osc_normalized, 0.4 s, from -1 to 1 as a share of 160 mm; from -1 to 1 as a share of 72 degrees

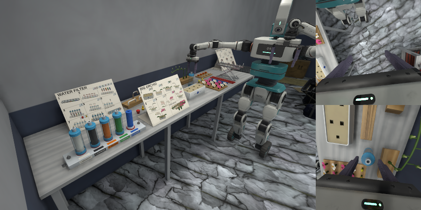R 445 -587 964, 0 0 -100, 1 -100 0, 76. L 406 170 1186, 0 0 -100, 0 100 0, 128. Base. Camera 1844 490 1516, -57 -67 -48, -75 66 -2

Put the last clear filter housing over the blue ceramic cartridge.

[0.003, 0.003, -0.172, 0.000, 0.000, 0.000, -0.18, 0.000, 0.000, 0.000, 0.000, 0.000, 0.000, -1.00, 0.000, 0.000, 0.000]
